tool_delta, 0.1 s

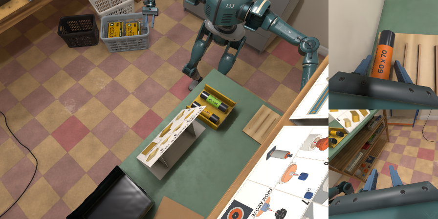R -153 1091 1188, -11 61 -78, -99 1 15, 33. L 664 1179 383, -19 78 -60, -70 32 64, 63. Base. Camera 2038, -4 90 43, 100 4 0

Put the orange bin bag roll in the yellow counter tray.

R500500500 L491500513500500500500 B500500500
